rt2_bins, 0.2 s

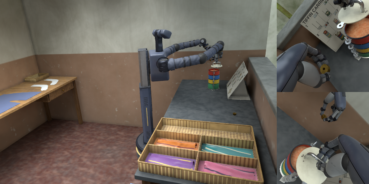R 635 91 1074, -1 3 -100, 24 97 2, 5, tips 16 37 123, 24 57 125, 6 55 125, -10 43 56, -22 42 51. L 641 306 1053, 0 0 -100, -77 64 0, 17, tips 16 -29 124, 24 -61 125, 7 -62 125, -10 -42 56, -22 -42 51. Base. Camera -106 -2141 1630, -4 94 -34, 100 1 -8

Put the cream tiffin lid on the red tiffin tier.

0 132 137 125 128 128 131 255 128 128 128 128 128 128 128 128 128 128 128 128 128 128 128 128 128 128 128 128 127 249 128 128 128 128 128 128 128 128 128 128 128 128 128 128 128 128 128 128
